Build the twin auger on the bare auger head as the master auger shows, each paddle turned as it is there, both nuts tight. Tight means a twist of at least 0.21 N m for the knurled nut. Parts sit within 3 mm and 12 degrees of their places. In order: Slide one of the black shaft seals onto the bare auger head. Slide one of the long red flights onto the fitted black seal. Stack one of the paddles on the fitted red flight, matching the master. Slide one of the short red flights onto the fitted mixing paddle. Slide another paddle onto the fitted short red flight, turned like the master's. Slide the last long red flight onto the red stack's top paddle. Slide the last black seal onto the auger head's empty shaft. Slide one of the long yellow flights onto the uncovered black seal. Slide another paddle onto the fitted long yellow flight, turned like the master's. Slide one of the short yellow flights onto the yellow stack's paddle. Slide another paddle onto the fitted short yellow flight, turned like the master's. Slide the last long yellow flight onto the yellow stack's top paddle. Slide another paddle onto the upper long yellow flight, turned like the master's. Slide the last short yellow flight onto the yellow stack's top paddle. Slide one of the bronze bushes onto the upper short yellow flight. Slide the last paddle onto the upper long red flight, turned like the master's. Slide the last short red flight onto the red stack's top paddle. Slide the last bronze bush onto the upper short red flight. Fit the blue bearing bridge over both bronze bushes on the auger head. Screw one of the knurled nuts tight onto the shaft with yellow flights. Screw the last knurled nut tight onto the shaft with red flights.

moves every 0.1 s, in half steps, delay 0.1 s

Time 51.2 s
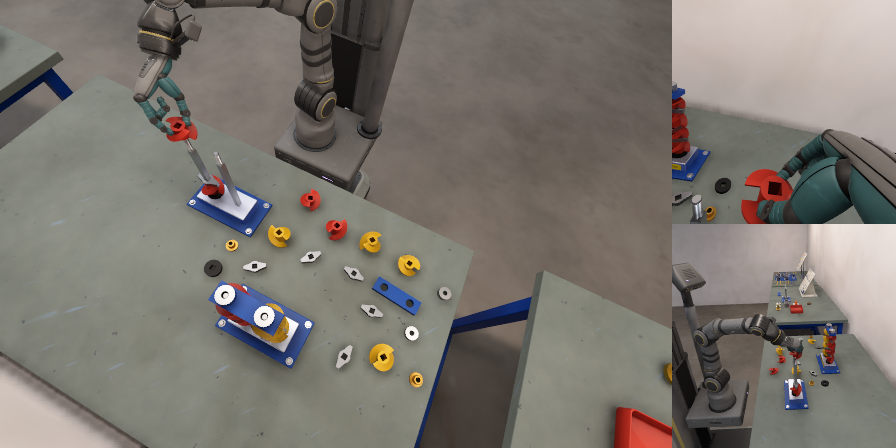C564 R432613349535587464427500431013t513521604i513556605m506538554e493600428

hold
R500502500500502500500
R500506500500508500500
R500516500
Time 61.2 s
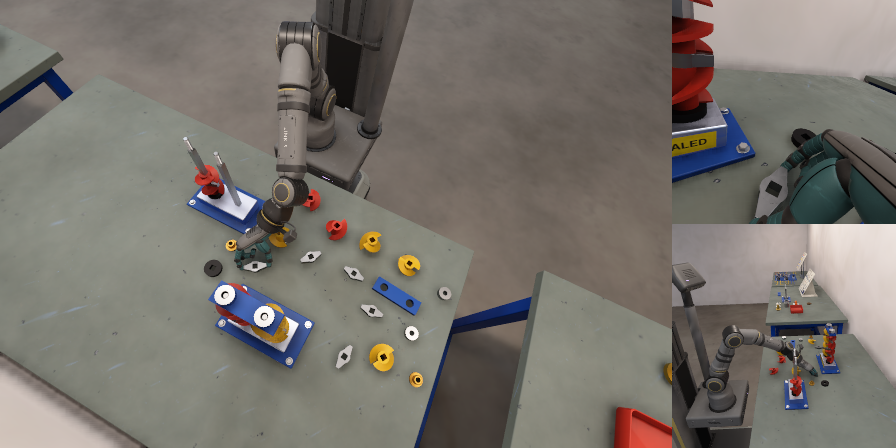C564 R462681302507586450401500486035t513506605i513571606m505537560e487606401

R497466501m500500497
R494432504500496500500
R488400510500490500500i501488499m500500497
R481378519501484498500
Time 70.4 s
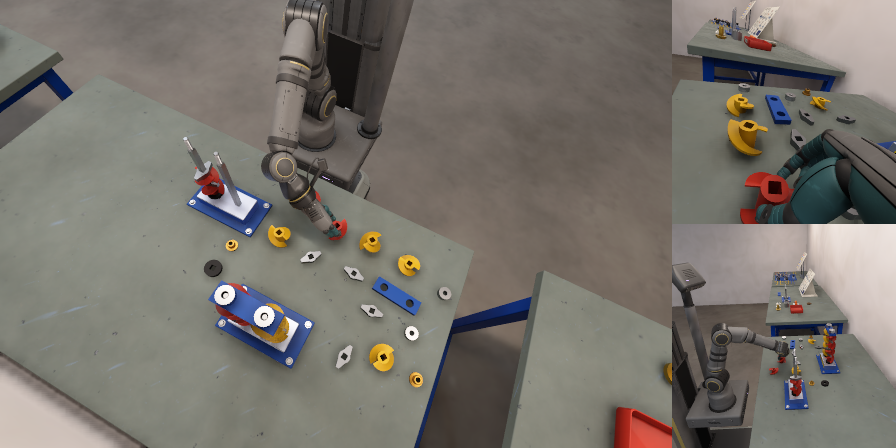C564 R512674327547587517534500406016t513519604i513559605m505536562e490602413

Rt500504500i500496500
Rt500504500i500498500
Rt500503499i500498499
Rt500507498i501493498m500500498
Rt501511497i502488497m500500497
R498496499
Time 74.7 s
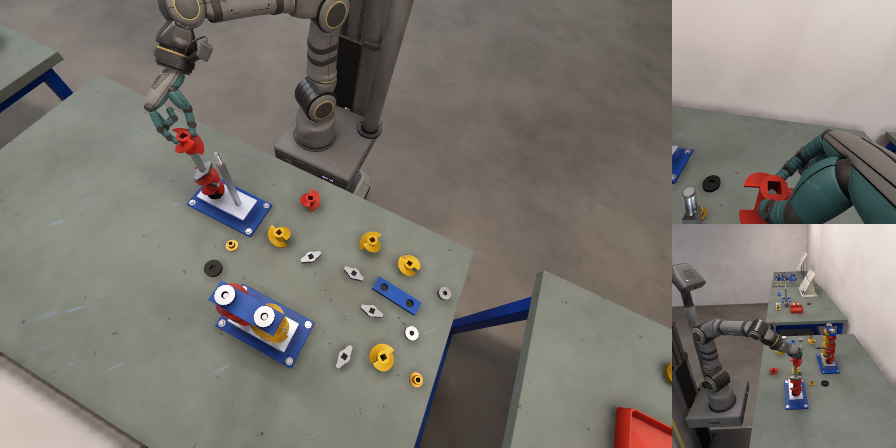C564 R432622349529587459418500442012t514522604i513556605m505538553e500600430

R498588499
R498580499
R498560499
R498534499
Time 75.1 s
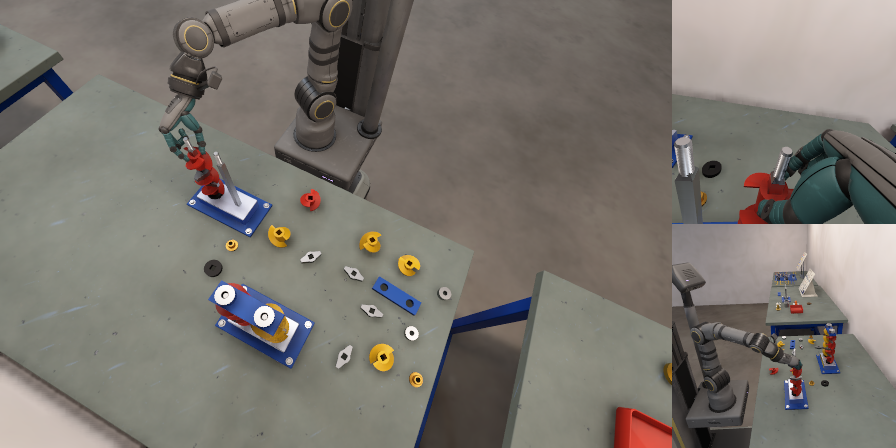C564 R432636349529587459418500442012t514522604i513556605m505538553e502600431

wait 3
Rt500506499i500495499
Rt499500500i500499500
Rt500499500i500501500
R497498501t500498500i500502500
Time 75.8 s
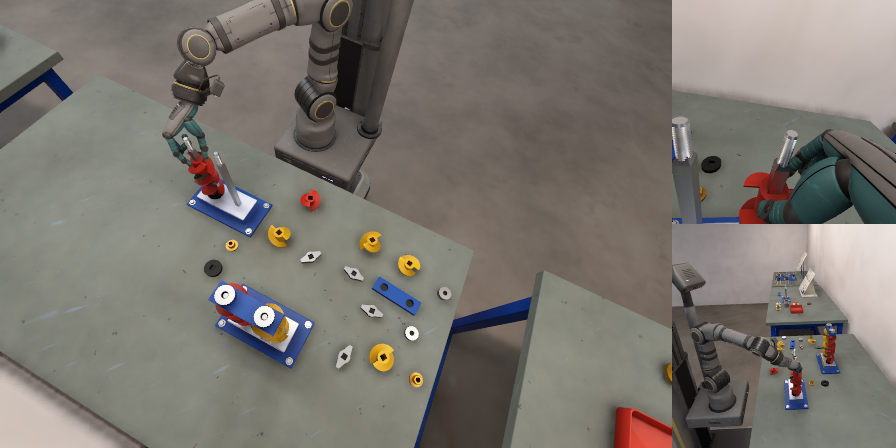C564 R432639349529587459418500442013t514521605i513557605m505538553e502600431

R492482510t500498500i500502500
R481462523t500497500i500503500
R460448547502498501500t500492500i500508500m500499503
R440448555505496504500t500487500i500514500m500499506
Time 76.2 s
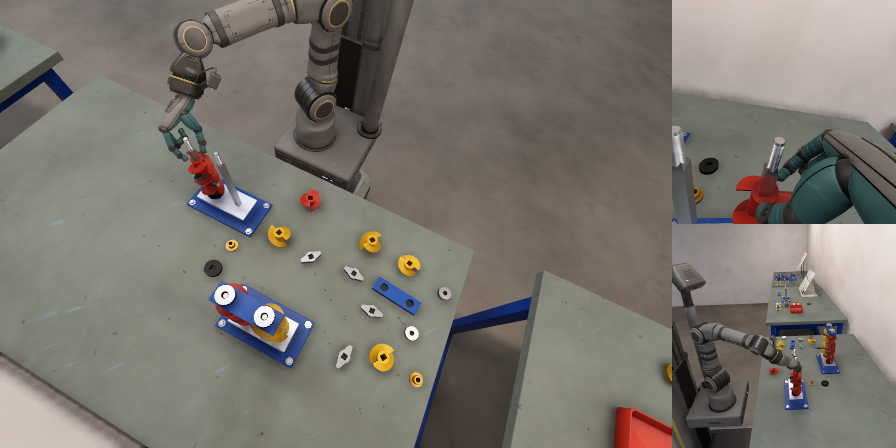C564 R430635352529587459418500442018t513518605i513560605m505538553e502600431

R432458512515490512500t500488500i500513500m500499507
R438470448525484520500t499492500i500508500m500500505
R451482395532480524500m500500504
R462488376534478529500
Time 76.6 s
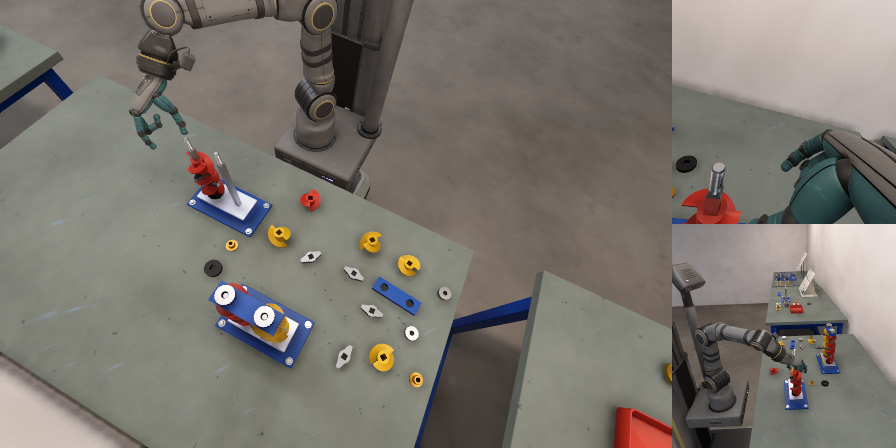C564 R419628352524592470423500437036t513506605i513573605m505536560e494600427

R474496372535482534500
R488504373538488537500
R520522390540498538500
R549538411539508540500
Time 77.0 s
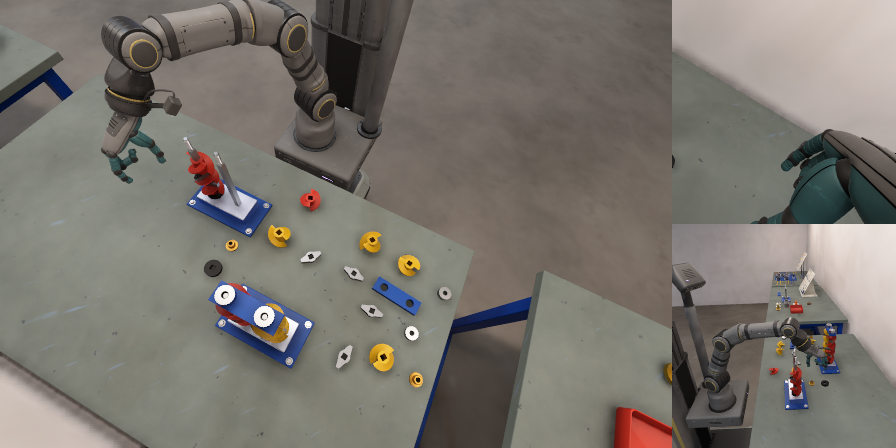C564 R414628331508600494429501429038t513504605i513574605m505536562e478604412

R573560433537512539500
R580578444536510536500
R573592444535502534500
R562600435533494533500
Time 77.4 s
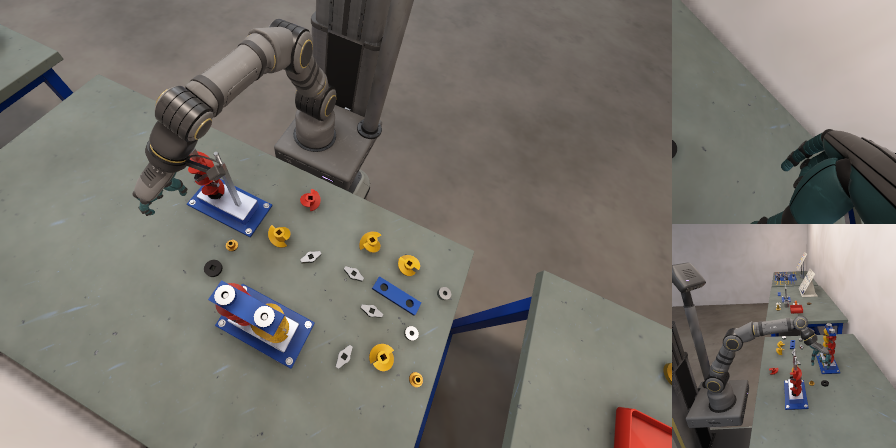C564 R427641318483597520425501434038t513504605i513574605m505536562e483608399

R550602427531484532500
R544604424532480530500
R538602429528480529500
R532600435525482526500
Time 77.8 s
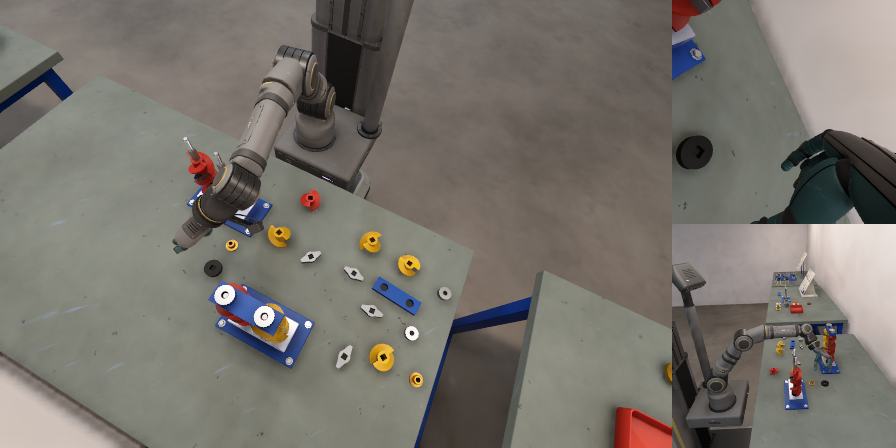C564 R434656307465587534431500428038t513504605i513574605m505536562e485613390

R521586454516486521500
R512568472510490512500
R506540489
hold
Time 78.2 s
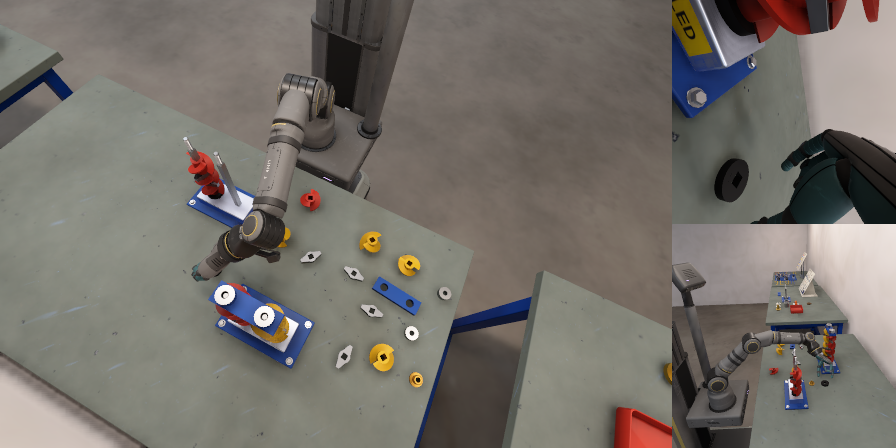C564 R438671300452579539437500422038t513504605i513574605m505536562e488621380

hold
R497498501
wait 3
R499520502
R499542502
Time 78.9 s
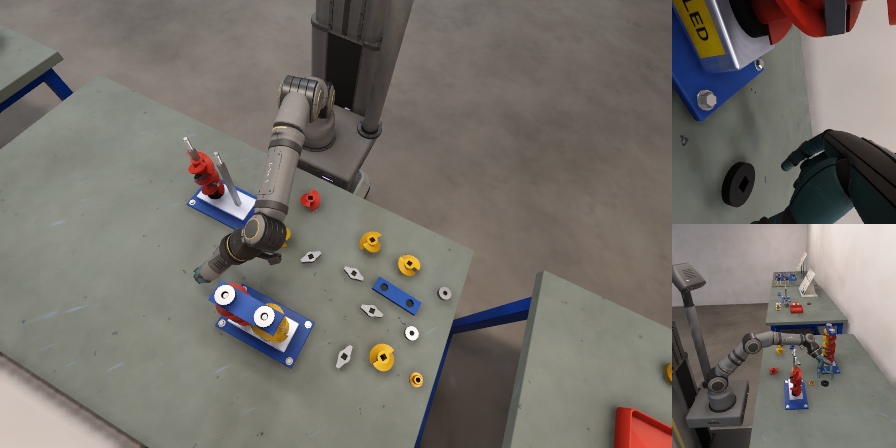C564 R438672299452579539437500422038t513504605i513574605m505536562e488622380

R499554502
R498546499
R498530499
hold
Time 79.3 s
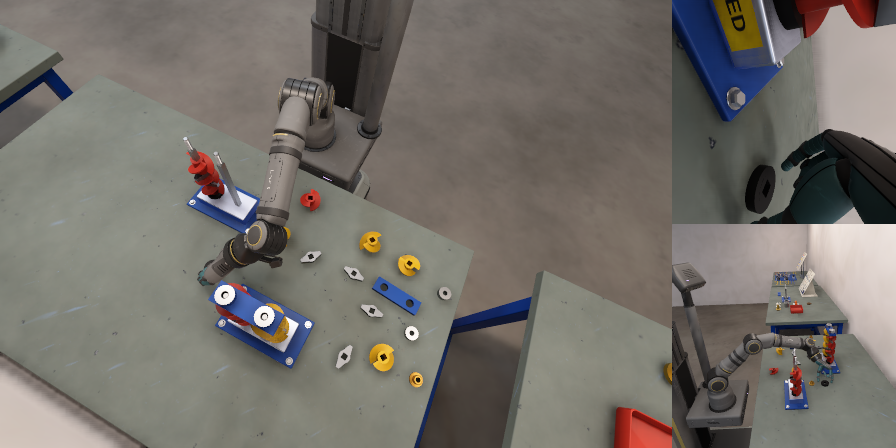C564 R438680299452579539437500422038t513504605i513574605m505536562e488624378

hold
hold
Rt500502500i500497500
Rt500504500i500495500
Ri500495500
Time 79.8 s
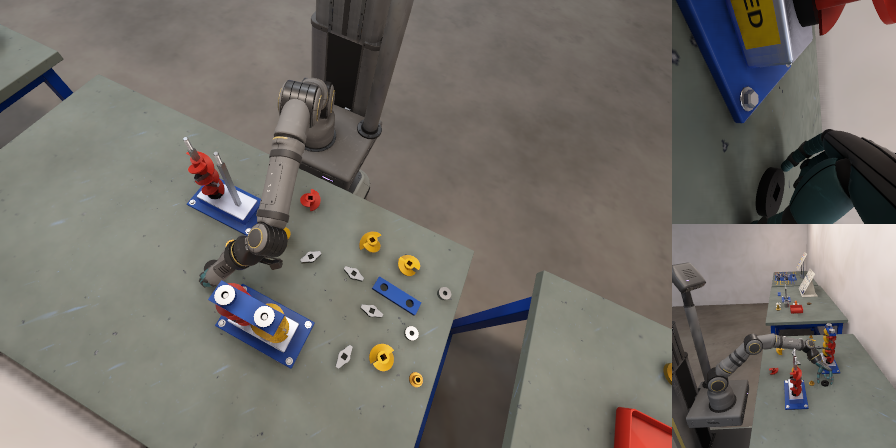C564 R437681299452579539437500422036t513505605i513572605m505536562e488624378

Rt500503500i500495500
Rt500503500i500495500
Rt500503500i500495500
Rt500504500i500495500
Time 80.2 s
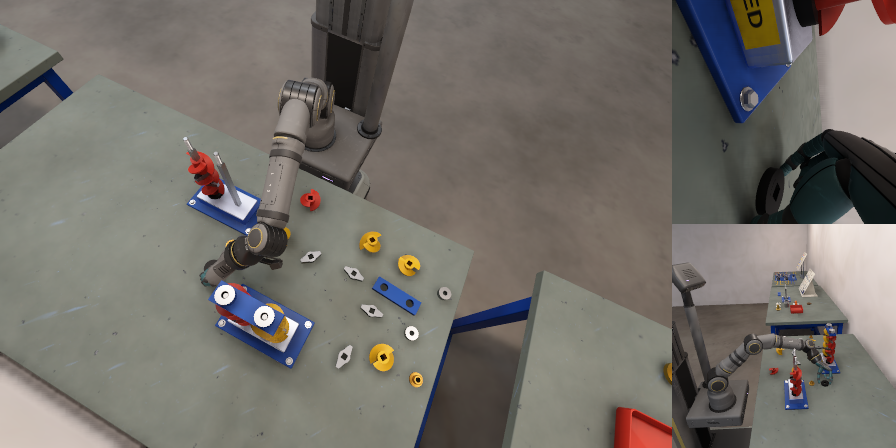C564 R437681299452579539437500422029t513509605i513566605m505536562e488624378

Rt500504500i500495500
Rt500504500i500495500
Rt500505500i500498500
Rt500504499i500496499
Rt501508498i501492498m500500498
R499496502t501512498i502487497m500500497
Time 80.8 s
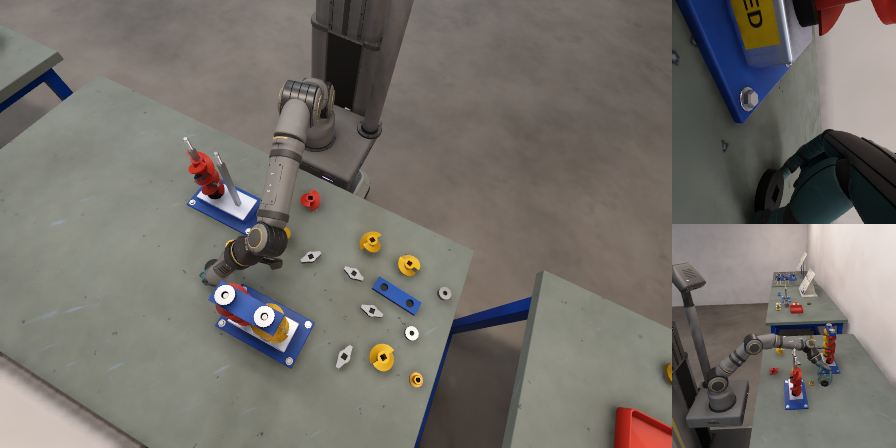C564 R438681299452579539437500422023t513513605i513562605m505536562e488624378

R501476503i501489498
R502452505t501512498i501488497m500500497
R505418517
R508394531m500500497
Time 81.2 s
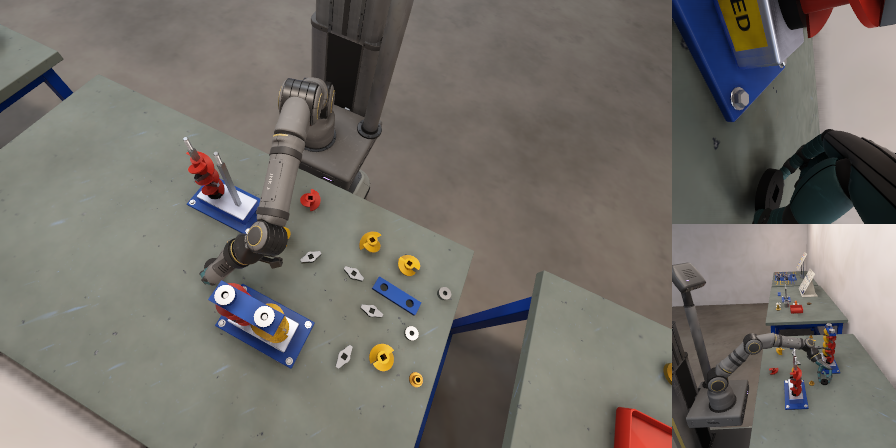C564 R438678300452579539437500422021t513514604i513560605m505536559e488623379

R515374548500502500500
R520370558500504500500
R521368565t500512498i501489498m500500498
R521368567500504500500
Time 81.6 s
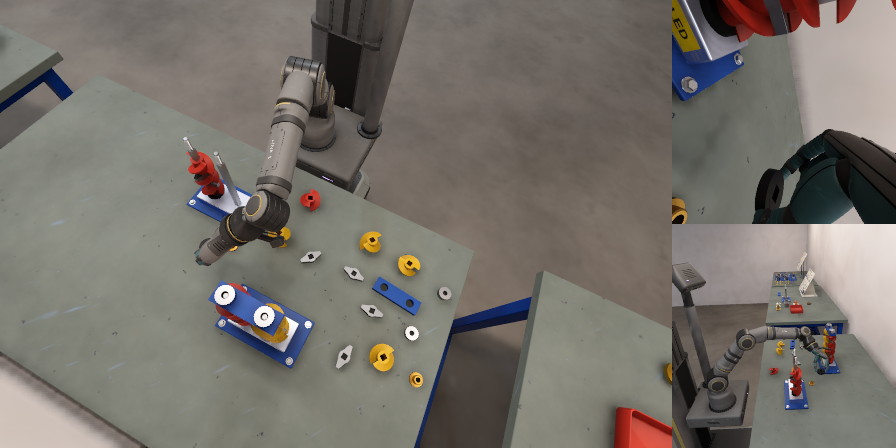C564 R440658307452579539437500423021t513514604i513559605m505536556e490614388

R521368567500506500500
R522368568500508500500m500501498
R524370568502510501500
R525376573502512501500
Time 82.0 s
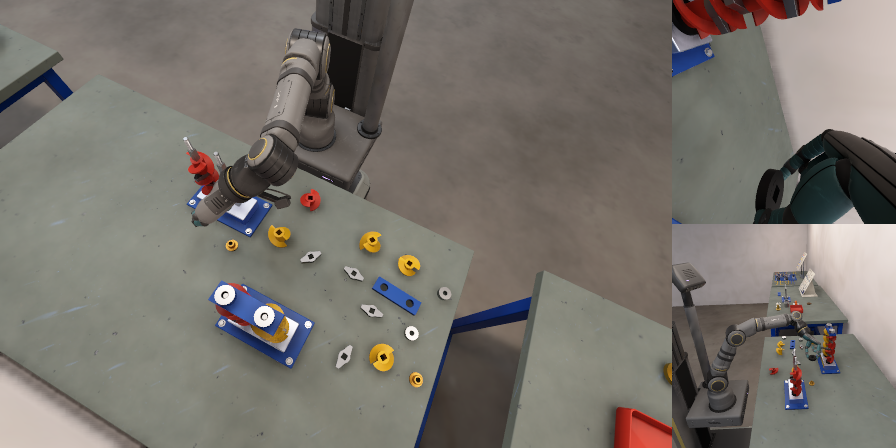C564 R444635318453579540435499424021t512514604i513560605m505537554e492607398

R522398587503508499500
R517426595501502498500
R511470582500496500500
R504504553500494500500
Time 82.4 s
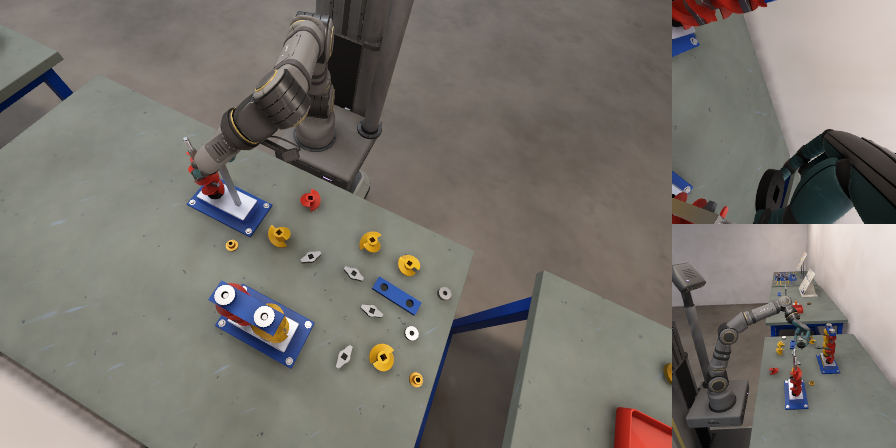C564 R448616333455579542432500427021t512514604i513560605m505537553e494603408

R502518524
R499512508
hold
hold
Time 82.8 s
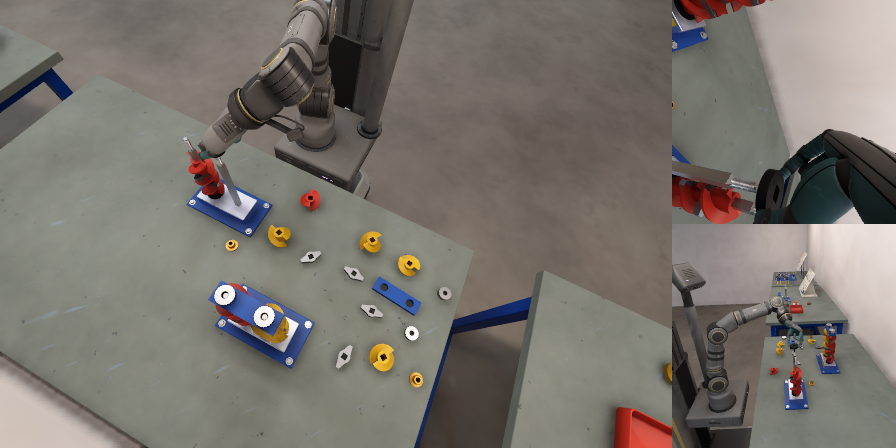C564 R449617340454579540434500425021t512514604i513560605m505537553e495601417

hold
R497504497500504500500
R495510496500508500500
R495524496
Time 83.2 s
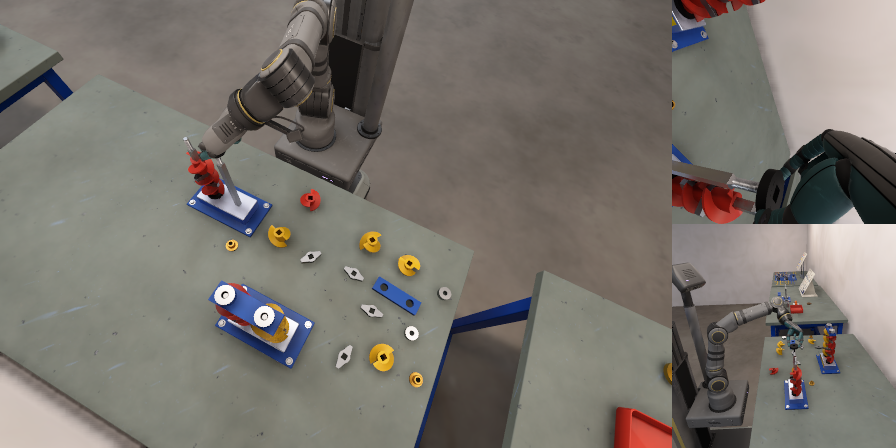C564 R449617340455579541433500426021t512514604i513560605m505537553e495601416

R496538499
R498550499
R498554499
R498560499
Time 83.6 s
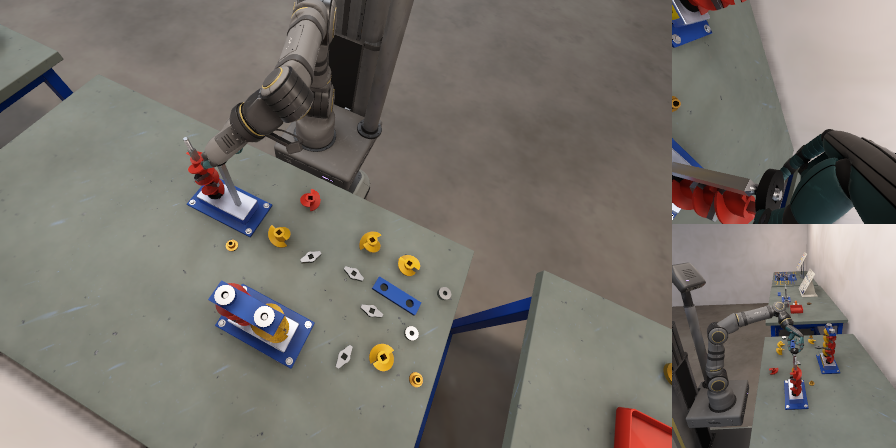C564 R449624339455579542431500428021t512514604i513560605m505537553e495601416

R498570499
R498592499
R498612499
R498626499
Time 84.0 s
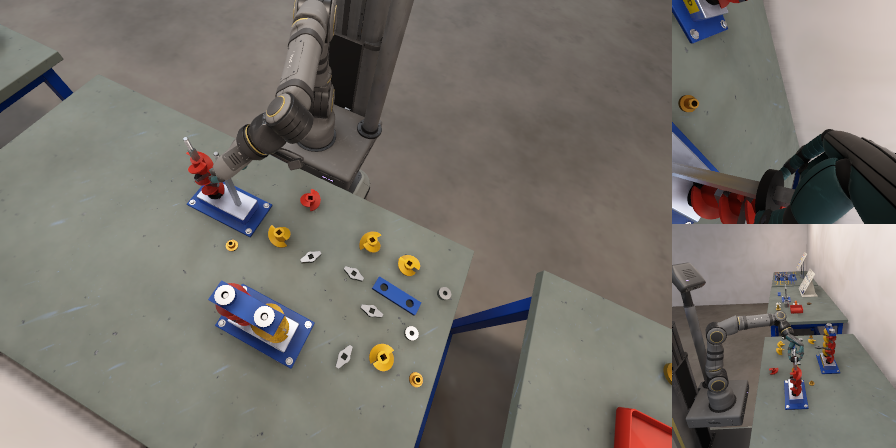C564 R449638339455579542431500428022t512514604i513560605m505537553e495600418

R498630499
R498626499
R500618500
R500592500
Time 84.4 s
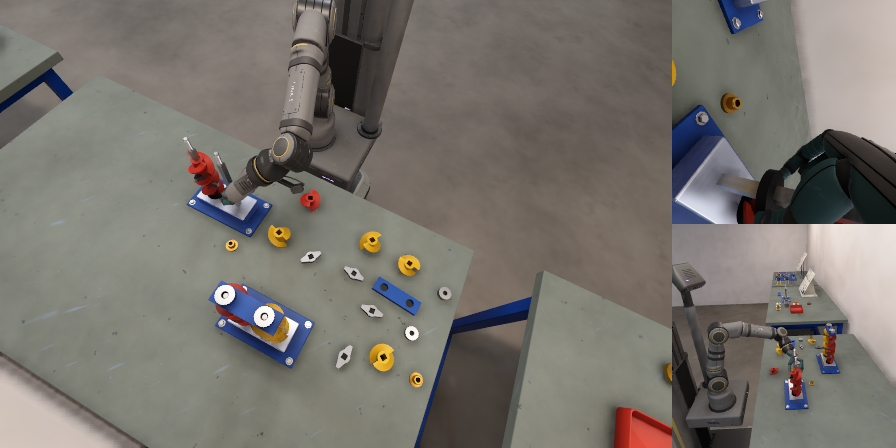C564 R449660339455579542431500428022t512513604i513560605m505537553e495601416

R500566500
R498534499
Rt502513498
R498502499
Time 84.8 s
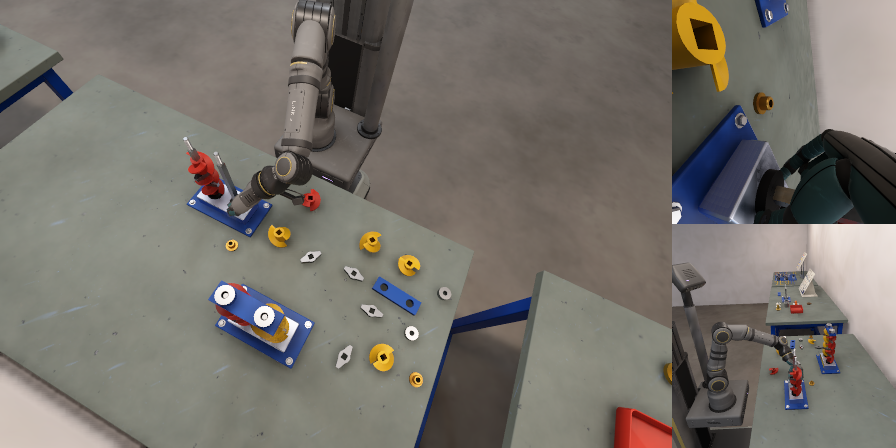C564 R449672339455579542431500428022t512513604i513560605m505537553e494602412

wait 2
Rt501506500i501494499
Rt501500500i500499500
Rt500499500i500501500
R500498500t500499500i500502500
R507482492t500498500i500502500
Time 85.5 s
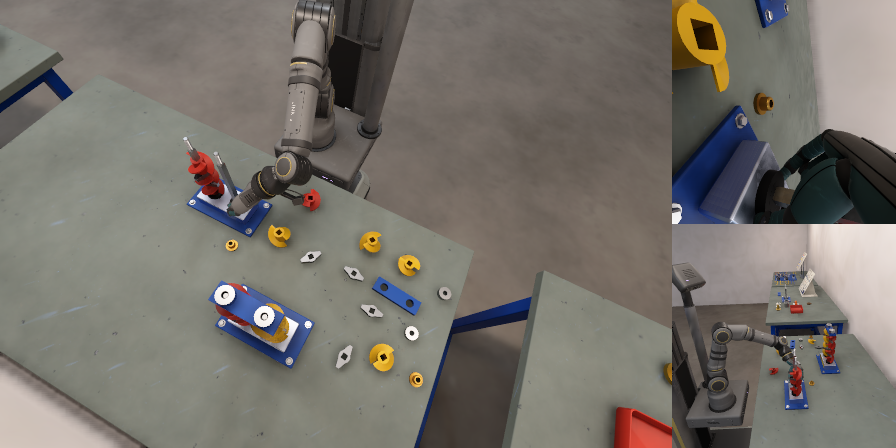C564 R449672339455579542431500428024t512512604i512561605m505537553e494602412

R520462480t500498500i500503500
R545450457500498500500t500493500i500510500m500499503
R572452443500494500500t501495500m500500505
R596466447502480501500t501497500m500500505
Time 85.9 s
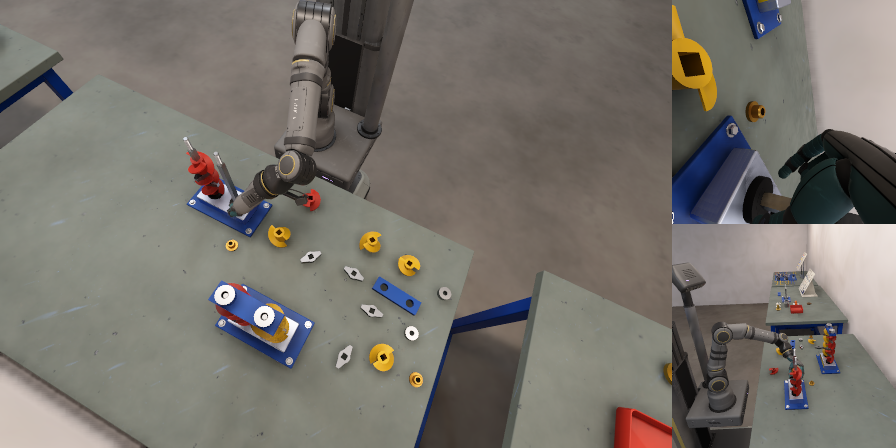C564 R452666336455579542431500428030t512509604i512566605m505537554e495602411

R610478467500466500500m500500505
R617490487500454500500m500500504
R622496497500448500500m500500504
R622498497500444500500m500500502
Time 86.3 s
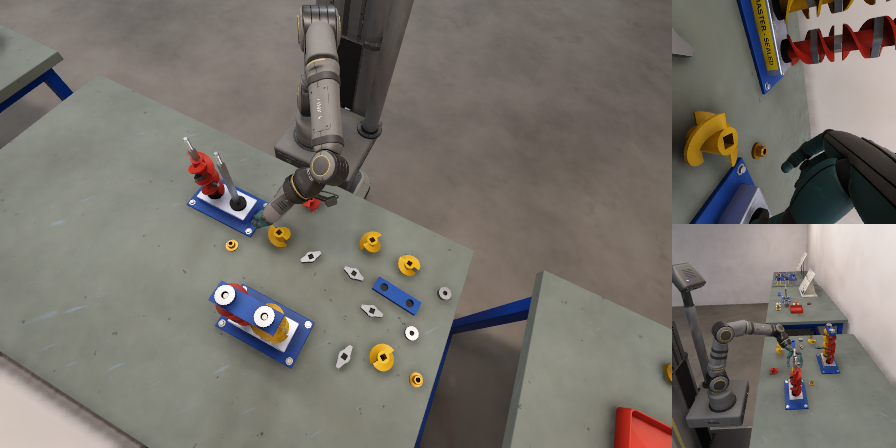C564 R473662329447579532448500415036t512506604i512572605m505537561e498601413

R622498493501444498500
R622496486501446498500
R623496483501448498500
R623496478500450500500
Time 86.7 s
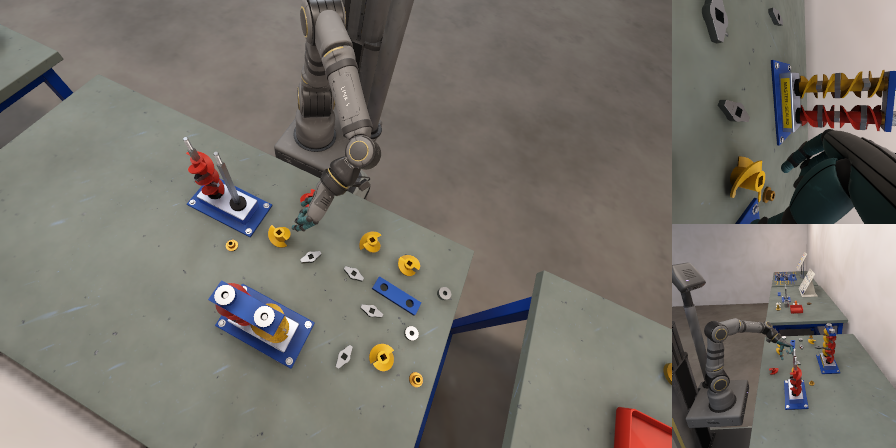C564 R492661327440579515475500403036t512506604i512572605m505537562e499601417

R621496478500450500500
R619494477500448500500
R618494479501448498500
R614498479501448498500
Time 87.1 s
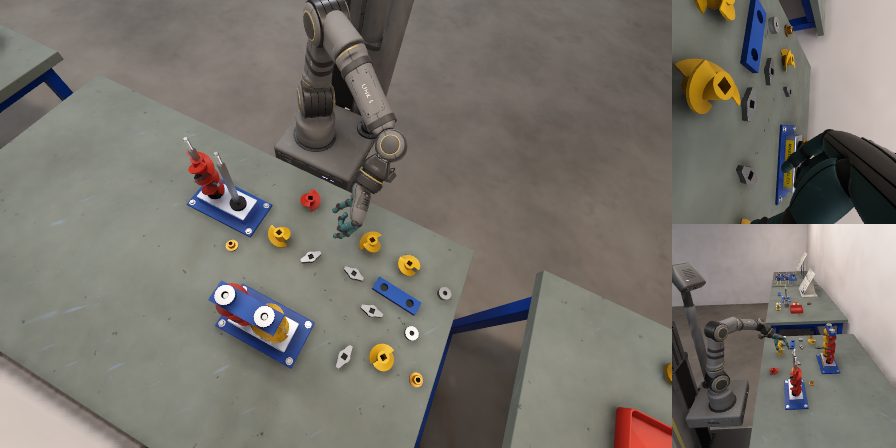C564 R517661322438578493511500401036t512506604i512572605m505537562e502601416

R604504482501452498500
R578516485499464497500
R548526492499476497500
R521524495
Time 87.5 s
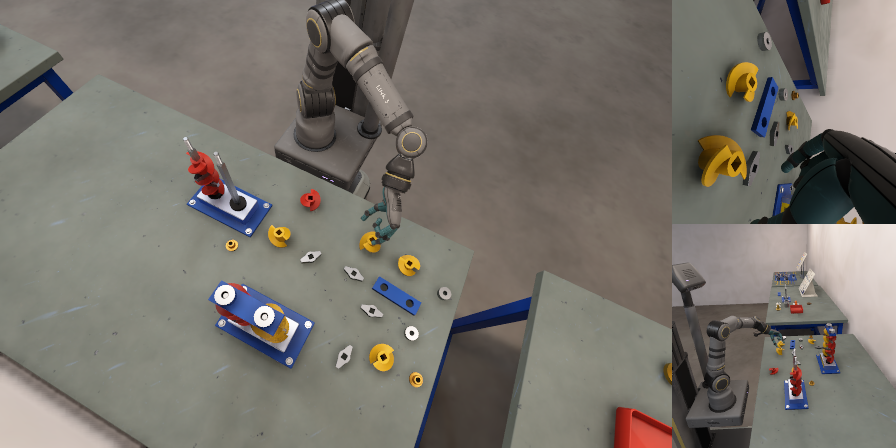C564 R533661319442579479535500406036t512506604i512572605m505537562e503602413

R507514498500494500500
R500502500
hold
hold
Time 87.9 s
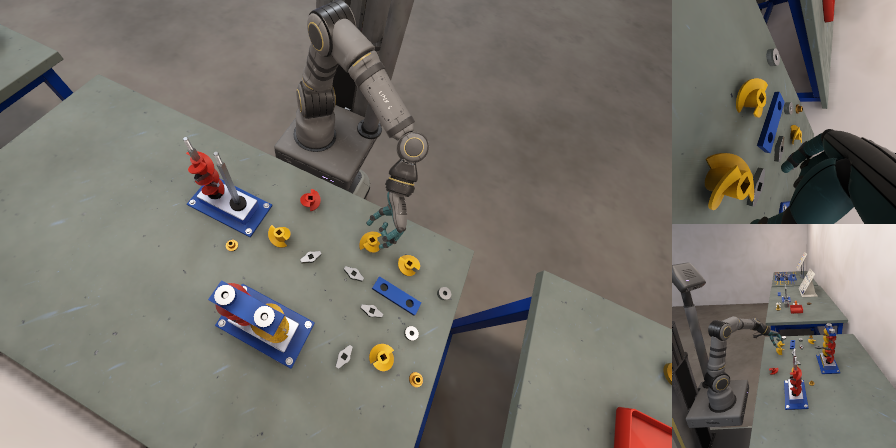C564 R536664318443579476540500408036t512506604i512572605m505537562e504602412

hold
R498522499t500503500i500497500
R498542499t500505500i500495500
R498554499t500505500i500495500
R497548501t500501500i500499500
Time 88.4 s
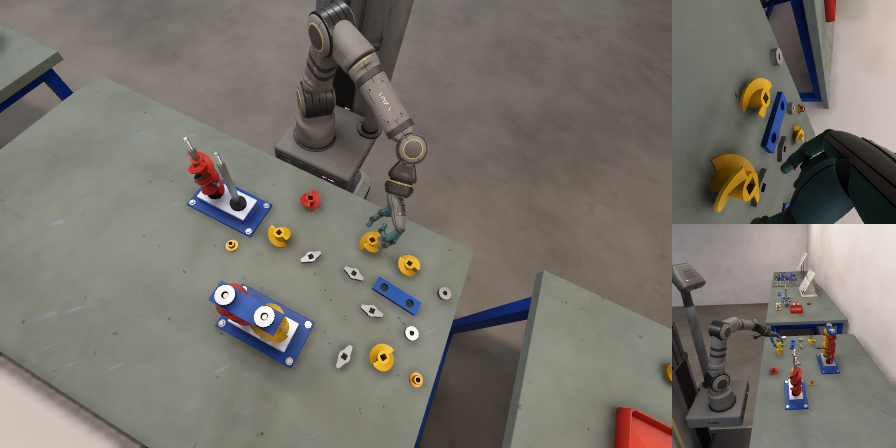C564 R536667318443579476540500408032t513508604i512570605m505537562e504602411

R497530501t500504500i501495500
Rt500501500i500499500
Rt500503500i500497500
Rt500501500i500501500
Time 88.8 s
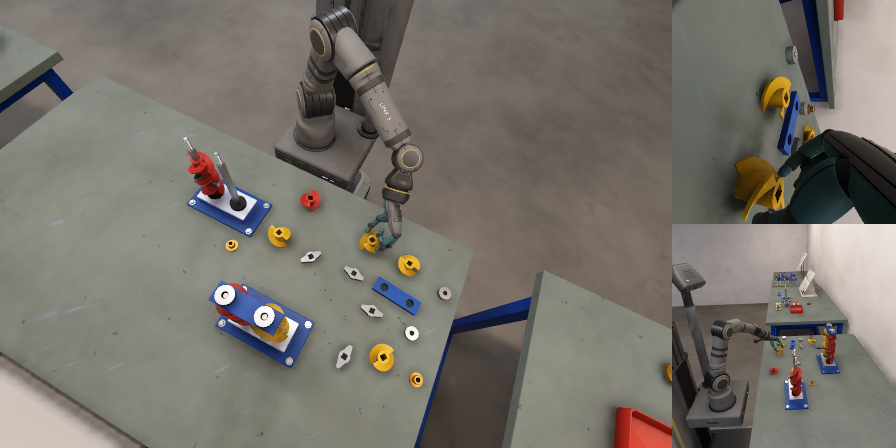C564 R536674318443579476540500408026t513512604i513565605m505537562e505603409

hold
Rt500502500i500497500
Rt500505500i500495500
Ri500495500
Rt500504500i500495500
Rt500504500i500495500
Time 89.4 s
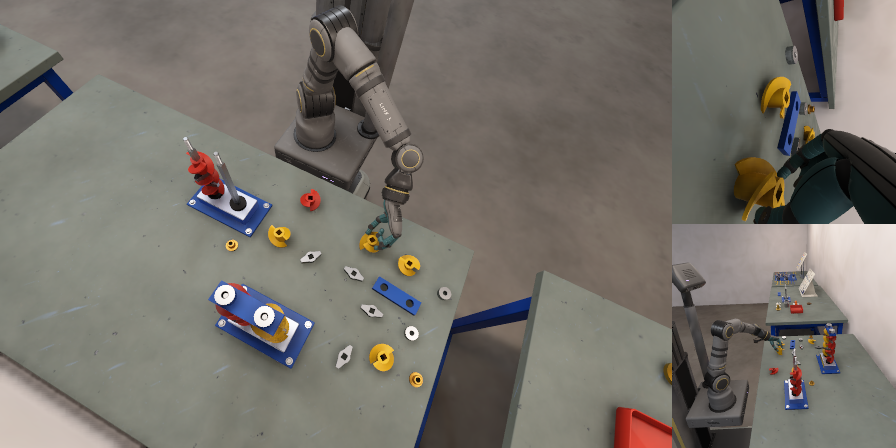C564 R536674318443579476540500408019t513517604i513560605m505537562e505603409

Rt500504500i500495500
Rt500504500i500495500
Rt500504500i500495500
Rt500502499i500497499
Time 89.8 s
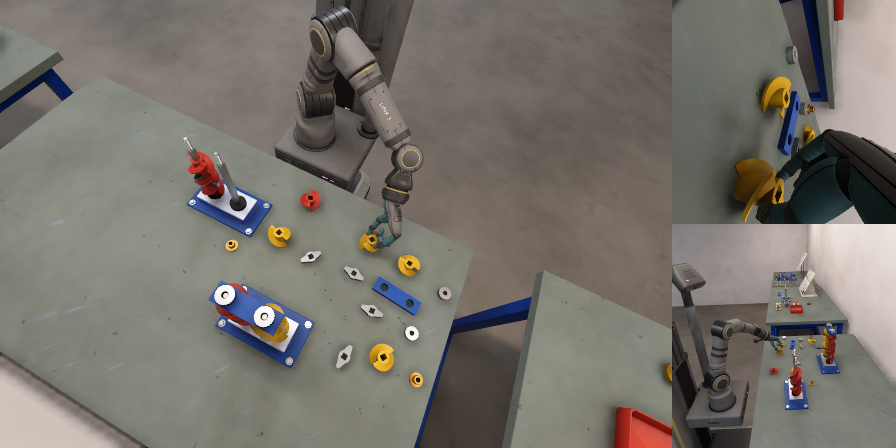C564 R536674318443579476540500408014t513520605i513556606m505537562e505603409

Rt500507499i501493498m500500499
Rt501511497i502489496m500500497
Rt501512497i502489497
R498494499t501513497i502488497m500500497
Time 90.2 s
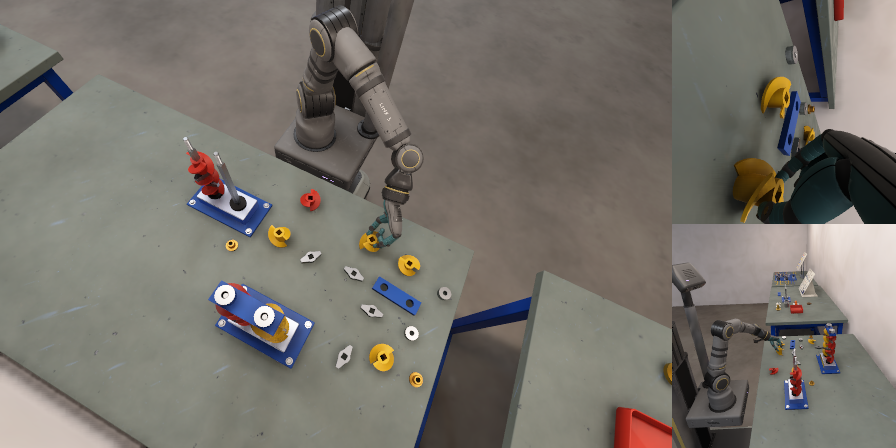C564 R536674318443579476540500408012t513521604i513555605m505537560e505603409

R496476501500502500500m500500497
R489452500500504500500
R470426506500512500500m500500497
R447412511500520500500
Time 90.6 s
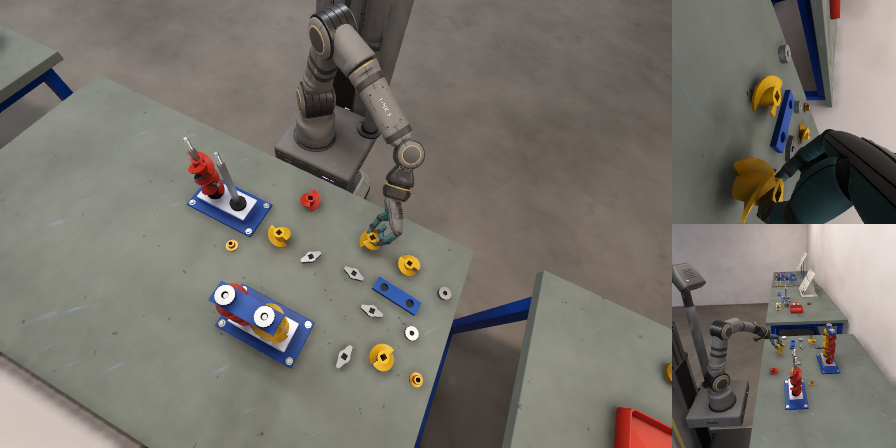C564 R535669318443579476538500408012t513521604i513555605m505537557e505603410

R424406517500528500500
R408408520500534500500m500500498
R401410522500538500500
R398412523500540500500
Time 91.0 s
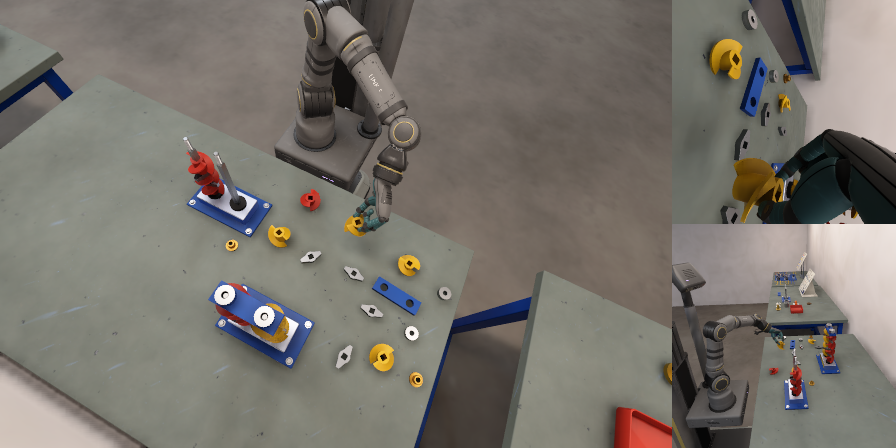C564 R522653322440579486522500402012t513521604i513555605m506537554e501601418

R396412522500538500500m500501499
R396412522500538500500
R394412522502536501500
R394412522502536501500
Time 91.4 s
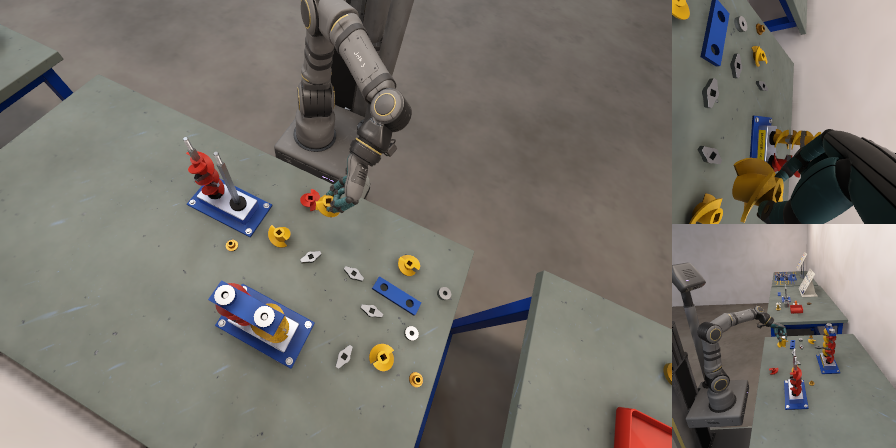C564 R504638326439579500499500400012t513521604i513555605m506538553e499600424

R392412523501534503500
R392414523499534502500
R387420523499532502500
R382428526500532500500
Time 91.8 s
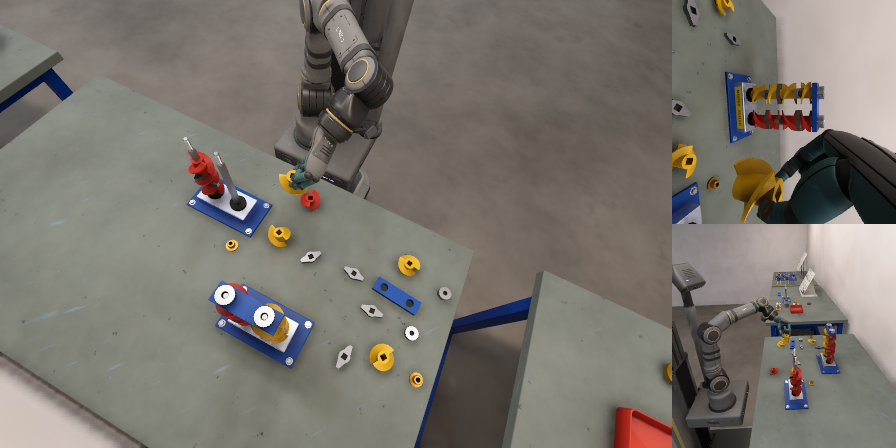C564 R485622331440579513478500402012t513521604i513555605m506538553e498600425

R377436528500532500500
R377442530500534500500
R379450529501532503500
R386462527501530503500
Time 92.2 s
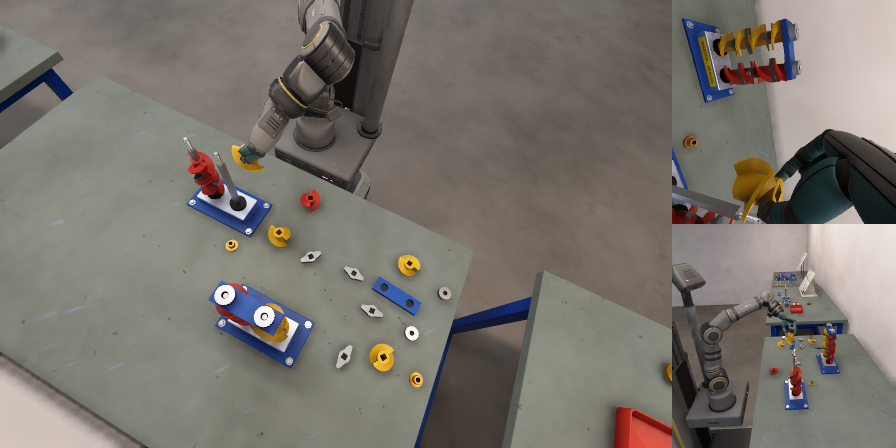C564 R464611336445579525459500409012t513521604i513555605m506538553e497600423

R412486521501522503500
R440508514500516500500
R472514507
hold
